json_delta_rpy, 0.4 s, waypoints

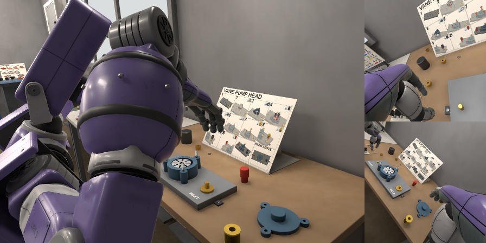R 331 -300 324, 0 -1 -100, 91 42 -1, 96, tips 16 -32 111, 21 125 112, 4 125 113, -13 126 109. L 488 287 131, 1 2 -100, -84 -54 -2, 17, tips 15 -25 124, 15 -70 125, 6 -43 74, -10 -40 66. Base. Camera 104 -717 517, 44 85 -30, 87 -48 -7

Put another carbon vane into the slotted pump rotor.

{"right": {"position": {"x": -0.1, "y": 0.0, "z": 0.1}, "rotation": {"roll": -0.1, "pitch": 0.0, "yaw": 0.0}, "thumb": {"thumb_x": 0.0, "thumb_y": 0.1, "thumb_z": 0.0}, "index": {"index_x": 0.1, "index_y": 0.3, "index_z": -0.8}, "middle": {"middle_x": 0.1, "middle_y": 0.8, "middle_z": 0.4}}, "left": {"position": {"x": -47.2, "y": 147.7, "z": -3.5}, "rotation": {"roll": -0.5, "pitch": 0.3, "yaw": -16.1}, "thumb": {"thumb_x": 0.1, "thumb_y": 0.1, "thumb_z": 0.0}, "index": {"index_x": -0.2, "index_y": 0.4, "index_z": -0.1}, "middle": {"middle_x": -0.2, "middle_y": 0.4, "middle_z": -0.4}, "ring": {"ring_x": 0.0, "ring_y": 0.0, "ring_z": 0.1}}}
